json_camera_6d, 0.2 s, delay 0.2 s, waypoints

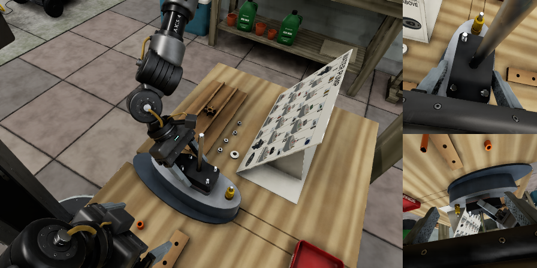R -112 174 466, 31 16 94, -80 -49 35, 110. L -18 92 641, 53 75 40, -50 65 -57, 72. Base. Camera 1468, 5 -63 -77
{"right": {"position": [-0.112, 0.174, 0.466], "rotation": [-0.513, 0.858, 0.028, -0.800, -0.490, 0.347], "gripper": 0.110}, "left": {"position": [-0.018, 0.092, 0.641], "rotation": [0.686, -0.101, -0.720, -0.500, 0.653, -0.568], "gripper": 0.072}, "base": [0.000, 0.000, 0.000]}

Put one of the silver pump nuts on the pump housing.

{"right": {"position": [-0.112, 0.173, 0.467], "rotation": [-0.511, 0.859, 0.026, -0.801, -0.487, 0.349], "gripper": 0.110}, "left": {"position": [-0.020, 0.089, 0.638], "rotation": [0.687, -0.099, -0.720, -0.500, 0.654, -0.567], "gripper": 0.068}, "base": [0.000, 0.000, 0.001]}
